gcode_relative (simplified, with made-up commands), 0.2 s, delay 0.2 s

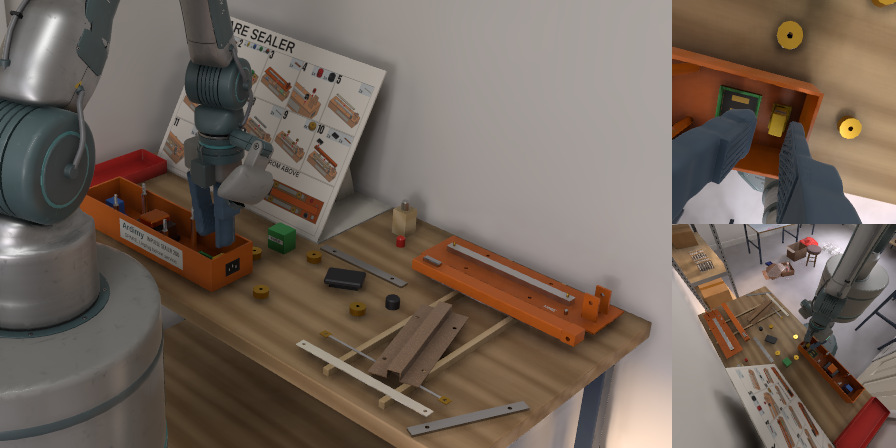R 423 189 77, 0 -2 -100, 12 -99 2, 24. Base. Camera -418 -1043 895, 58 67 -47, 77 -64 4

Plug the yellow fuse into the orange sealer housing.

G91 G1 X-1.7 Y-0.9 Z1.7 A0.4 B0.0 C-7.7 S23.6
